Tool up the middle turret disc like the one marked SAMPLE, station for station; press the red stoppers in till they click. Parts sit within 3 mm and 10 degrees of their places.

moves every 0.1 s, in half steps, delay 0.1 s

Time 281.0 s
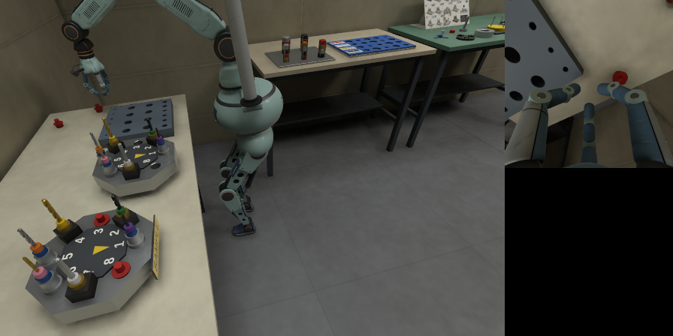C539 R322617543501600500433501574031t500477647i520512646m480512646e399514545

R480540533
R491530514
R498516504
R500506500
hold
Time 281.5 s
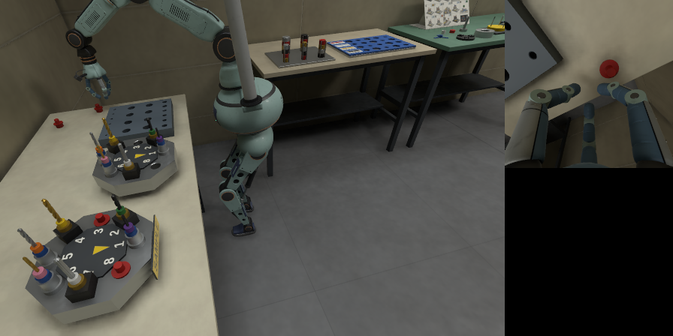C539 R317625552500600500433500574031t500477647i520512646m480512646e394521549

hold
hold
hold
B502500500
B505501500
B508502500
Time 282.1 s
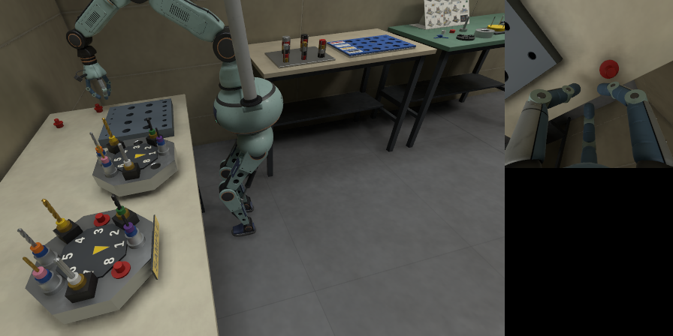C539 R317625552500600500433500574031t500477647i520512646m480512646e394521549

B509502500
B509501500
B507501500
hold
B501500500
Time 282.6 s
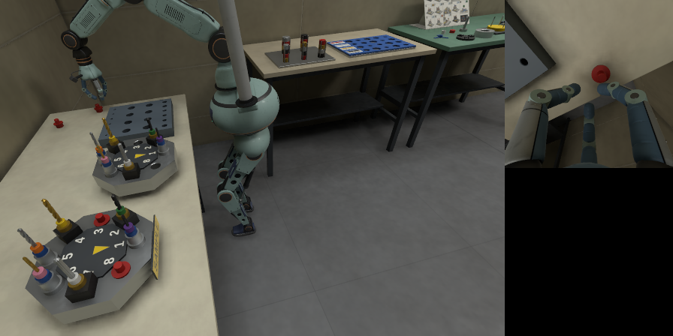C539 R312626551500600500433500574031t500477647i520512646m480512646e389521548

hold
hold
hold
hold
hold
hold
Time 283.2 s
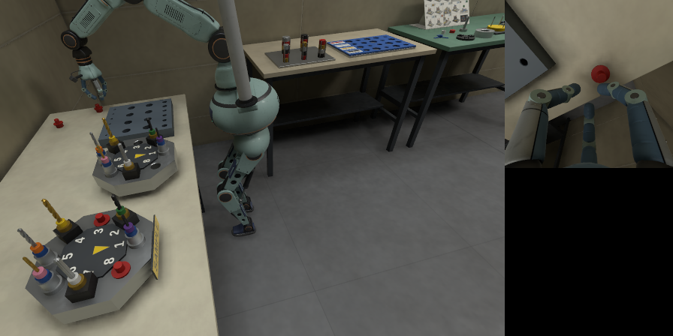C539 R312625551500600500433500574031t500477647i520512646m480512646e389521548

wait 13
R496486498
R490474498
R472480494
R460496490
R467516491
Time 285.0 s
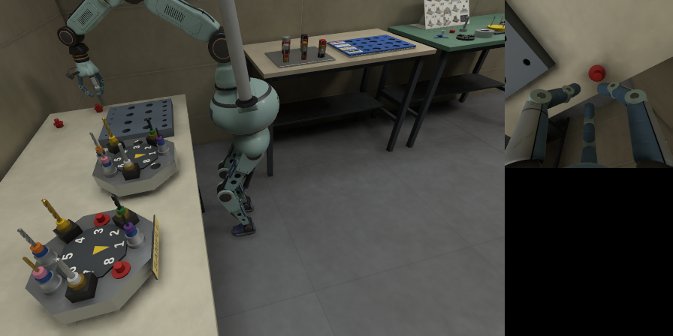C539 R310622550500600500433500574031t500477647i520512646m480512646e388522548

R483526494
R496522498
R500514500
hold
hold
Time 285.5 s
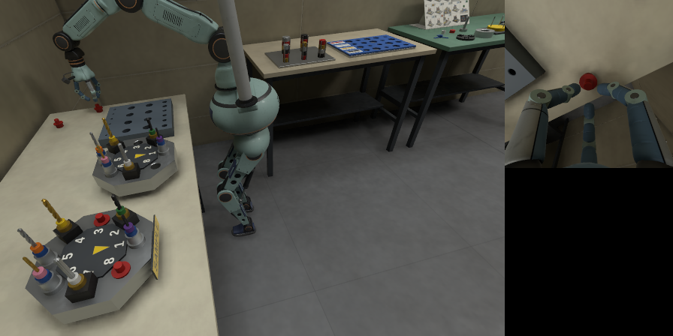C539 R305626549500600500433500574031t500477647i520512646m480512646e385528547

hold
hold
R499510502
R499522502
R500532500
R502534501
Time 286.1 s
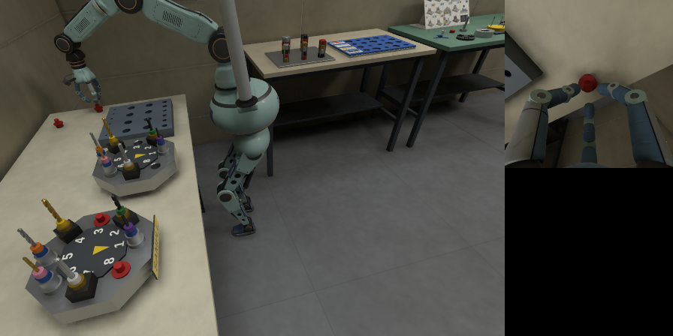C539 R305628549500600500433500574031t500477647i520512646m480512646e384529547

R500530500
R500520500
R500510500
R500504500
hold
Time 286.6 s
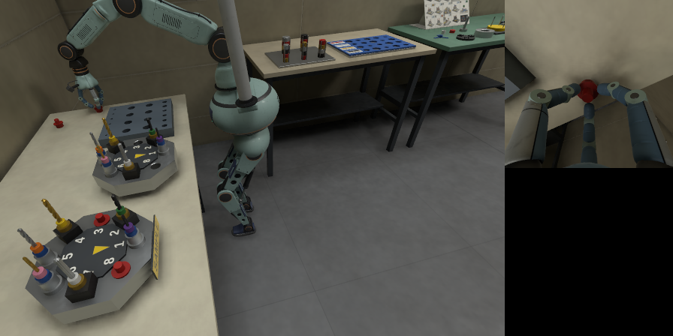C539 R305635549500600500433500574031t500477647i520512646m480512646e382532547

hold
Rt500505500i496498500m504497500
hold
Rt500505500i496498500
Rt500505500i496498500m504497500
Rt500505500i496498500m504498500
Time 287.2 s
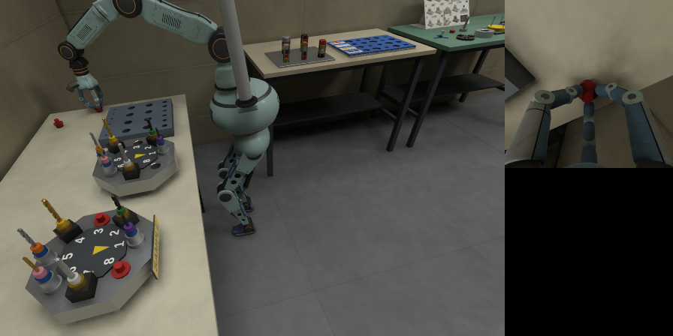C539 R305635549500600500433500574022t500481647i517510646m483510646e382532547

Rt500505500i496498500m504498500
Rt500505500i496498500m504497500
Rt500500499i496497500m500499500
Rt500506497i494496497m507496496
Rt500514492i483490489m518489489
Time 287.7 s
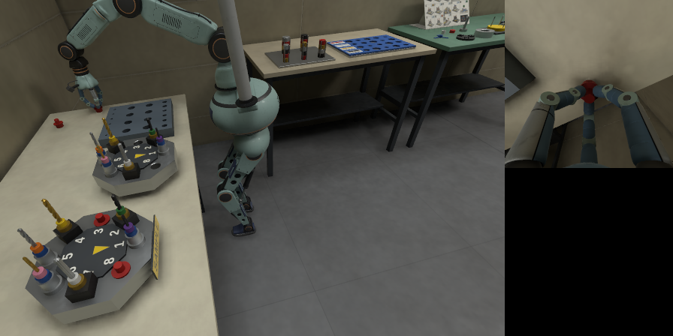C539 R305635549500600500433500574015t500485647i513508647m486508647e382532547

Rt500518490i480489486m522488485
Rt500517491m521488487
hold
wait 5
R503496499
R507476494
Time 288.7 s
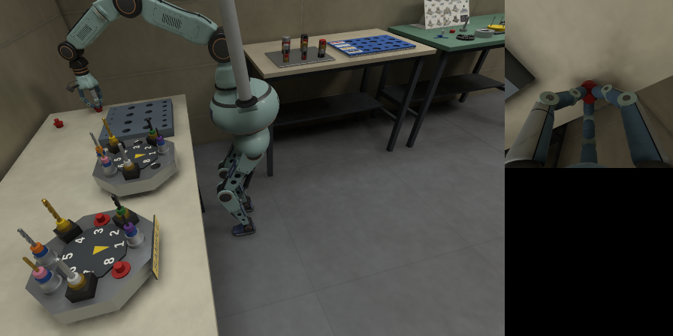C539 R305635549500600500433500574011t500487646i512507646m487508646e382532547

R514454484
R533446462500502500500
R553452439
R563462426500502500500t500517491i480488486m522488485
R567472423t500519490i478487484m524486483
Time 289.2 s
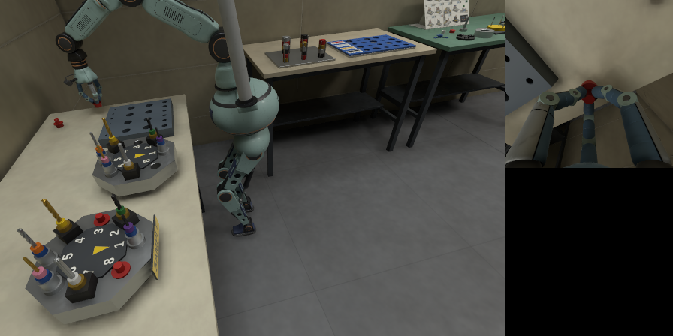C539 R312625541500600500434500575011t500487646i512507646m487508646e389521543

R568480421498502499500t500521488i475486481m527485480
R568484421499504497500t500522487i474485480m528484479
R567486423499504497500
R568488421
R568490421498504499500t500519489i476486483m525486482
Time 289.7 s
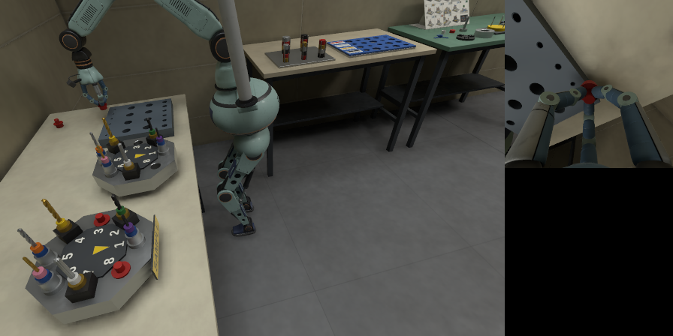C539 R330620519499600500436500577011t500488646i512507646m487508646e401508535

R568490421t500518490i478487484m524486484
R568488421501504498500t500516491i480489486m521488486
R568488421501504498500t500517490i479488485m523487484
R568490421498504499500t500516491i480489486m522488486
R568490421498504499500t500515492i481489487m521489487
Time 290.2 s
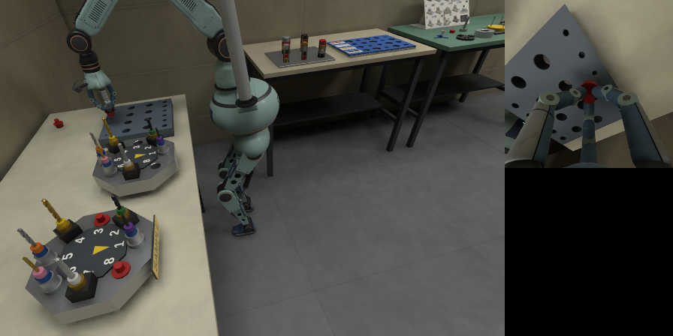C539 R348616498499600500438499579011t500487646i512507646m487508646e412501527

R568490421t500517491i478488485m523487485
R568488421499504497500t500516491i480489486m522488486
R567490423t500517491i478488485m523487485
R567490423498504499500t500519489i476486482m525485482
R568492421t500521487i473485480m528484479
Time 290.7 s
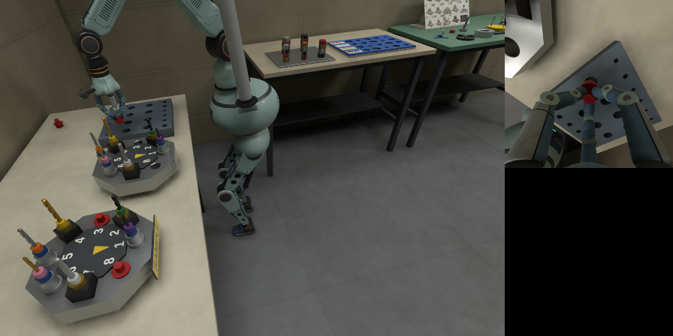C539 R367614476500600500441500581011t500488646i512507646m487508646e421498520

R570494420500502500500t500519489i476486483m525486482
R568498421500502500500t500520488i475486481m527485480
R564502424t500519489i476487483m525486482
R552510440499502497500t500516492i480489486m522488486
R536518460t500515492i481489487m520489487
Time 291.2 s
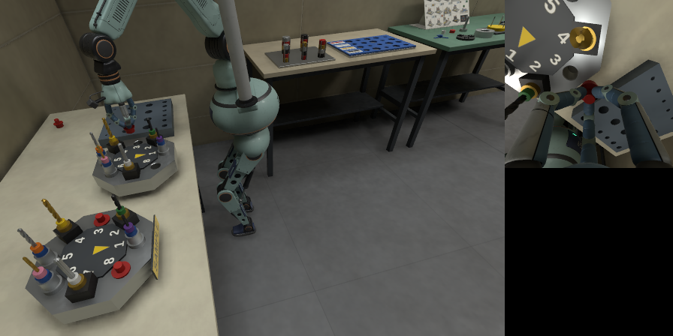C539 R385613455499600500443499582011t500488646i512507646m487508646e427498511

R516518479
R503512493
R500506500
hold
hold
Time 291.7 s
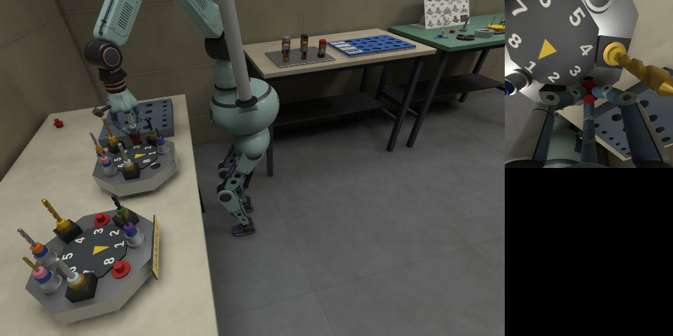C539 R390616449500600500443500582011t500487646i512507646m487508646e427500507

hold
R500508500
R501516498
R501520498
R500522500
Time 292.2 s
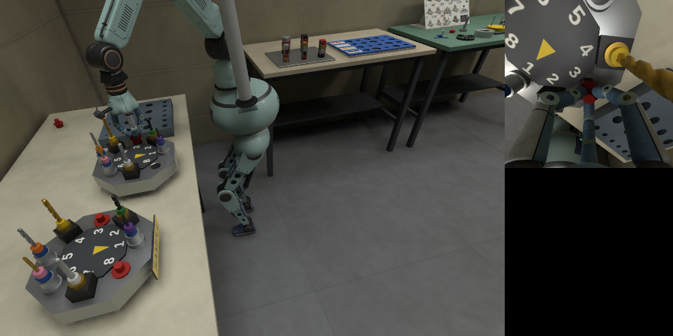C539 R390619449500600500443500582011t500487646i512507646m487508646e427500506

R500528500
R500534500
R500524500
Rt500517491i480489487m521488486
Rt500519489i477487484m524486484
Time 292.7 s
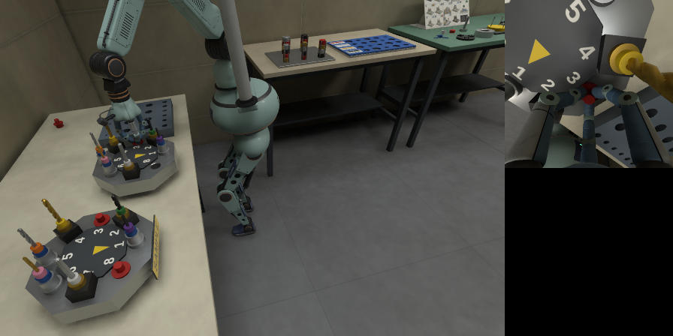C539 R390624449500600500443500582011t500488646i512507645m487508646e425503503

Rt500521488i475486482m526485482
Rt500522486i474485480m527484480
R499504502t500522487
R499498502
R499496502
hold
R499496502
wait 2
Rt500512494i486492492m515492492
Rt500501500i499500500m501500500
Rt500498500i502501500m498501500
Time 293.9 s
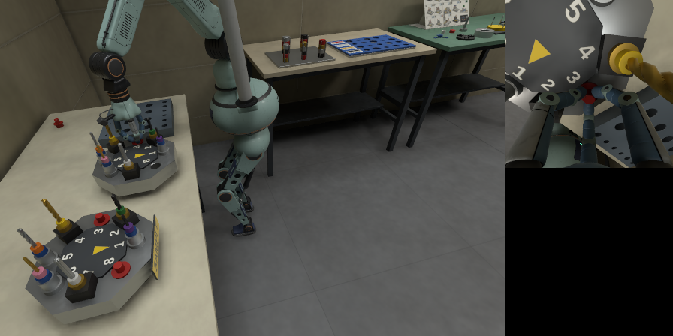C539 R390623449500600500443500582011t500487646i512507645m487507646e425503504

Rt500496500i503502500m497502500
Rt500492499i506504499m494504499
R500498500t500491499i507504500m494504500
Rt500494500i504503501m496502501
hold
